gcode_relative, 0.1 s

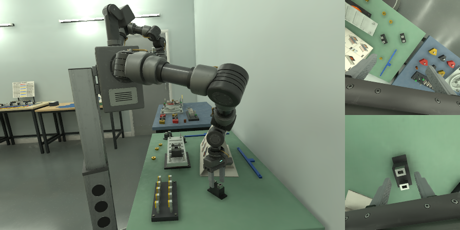R 374 -375 59, 0 -1 -100, -97 -25 0, 52. L 402 399 522, 0 0 -100, 0 100 0, 110. Base. Camera -49 -1048 552, 33 92 -23, 94 -35 -6

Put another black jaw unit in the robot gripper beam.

T1 G91 G1 X0.3 Y0.1 Z-5.6
